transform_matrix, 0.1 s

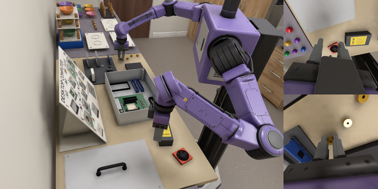R 557 -331 24, 0 0 -100, -99 -16 0, 16. L 280 420 170, 0 0 -100, -7 -100 0, 40. Base. Camera 328 928 740, 4 -78 -62, -99 -11 8
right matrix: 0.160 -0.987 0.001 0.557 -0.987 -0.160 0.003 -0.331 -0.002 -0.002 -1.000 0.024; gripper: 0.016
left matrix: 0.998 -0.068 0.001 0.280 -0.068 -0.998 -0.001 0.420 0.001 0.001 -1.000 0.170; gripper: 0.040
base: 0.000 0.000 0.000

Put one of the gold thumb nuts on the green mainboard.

right matrix: 0.160 -0.987 0.000 0.556 -0.987 -0.160 0.003 -0.330 -0.003 0.000 -1.000 0.053; gripper: 0.000
left matrix: 0.998 -0.070 0.001 0.280 -0.070 -0.998 -0.003 0.420 0.002 0.003 -1.000 0.170
